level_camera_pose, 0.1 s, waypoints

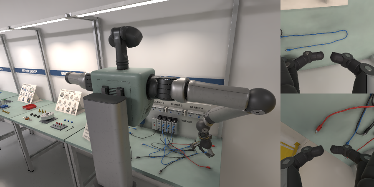R 382 683 809, 20 96 18, -44 -8 90, 12, tips 0 -16 129, 23 103 129, 0 13 130, -23 103 129. L -342 590 1380, 5 100 4, -67 0 75, 11, tips 0 15 129, 23 -101 130, 0 -14 131, -23 -101 130. Base. Camera 793, -2 31 95, 100 5 0
R595671452520596518456492590012t500500500i500500500m500500500r500500500 L414648595505600504433500575011t500500500i500500500m500500500r500500500 B500500500

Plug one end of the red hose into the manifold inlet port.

R596671452522596516464493593012 L414647595505600504433500575012t500501500i500498499r500498499 B501500500
